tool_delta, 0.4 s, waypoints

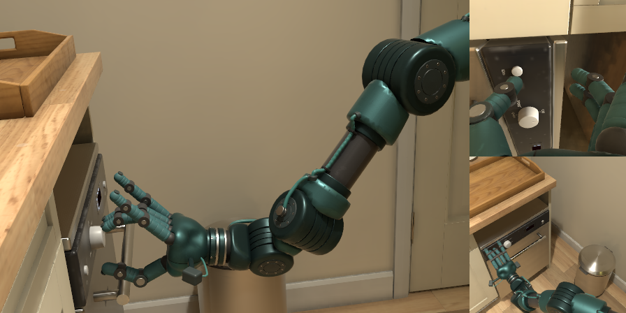R -217 432 826, -98 -15 -12, 15 -99 2, 60, tips 0 -42 145, 35 97 134, 12 36 147, -12 36 147, -35 99 132. Camera 1113, -2 34 94, 100 6 0

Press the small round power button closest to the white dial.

R499498504500500500504t500499500i500506495m500503500r500503500l500504496
